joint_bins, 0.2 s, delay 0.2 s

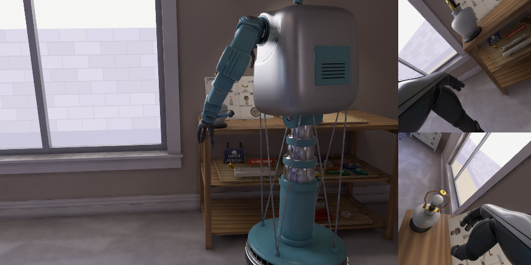R joints 111 26 -96 113 69 -66 65, 469 -3 1077, 0 1 -100, 87 50 1, 46, tips 15 16 125, 24 77 126, 6 77 125. L joints -58 37 12 124 12 -26 28, 191 375 739, 0 0 -100, -100 0 0, 96, tips 15 12 123, 21 -106 124, 4 -106 125. Torso joints 321. Base. Camera -1048 944 1097, 90 -39 -22, -40 -92 -2

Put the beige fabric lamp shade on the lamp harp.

130 161 119 154 118 121 146 124 128 128 128 128 128 128 128 128 128 126 129 130 132 129 127 129 255 128 128 128 128 128 128 128 128 128 124 128 128 128
